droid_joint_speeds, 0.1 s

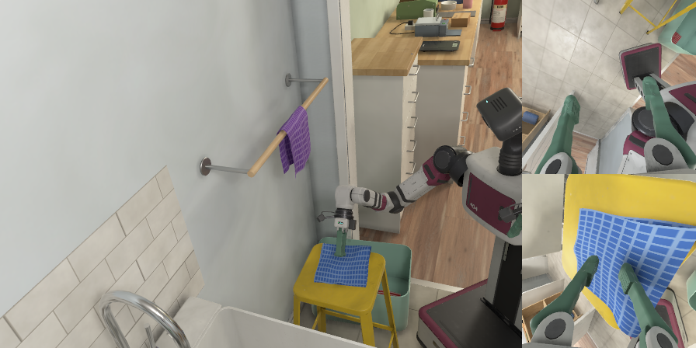R joints 24 29 113 56 -94 -109, 520 -226 681, 42 49 -76, -50 -57 -65, 34. L joints 16 147 99 -31 98 -170, 270 288 1012, 0 0 -100, 0 -100 0, 100. Torso joints 487. Camera 1024 827 1799, -21 -82 -54, -93 34 -15

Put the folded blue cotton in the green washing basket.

[-0.05, 0.07, 0.04, 0.06, 0.03, 0.02, 0.65, -0.01, 0.00, -0.01, 0.00, 0.00, 0.00, 0.00, 0.000]
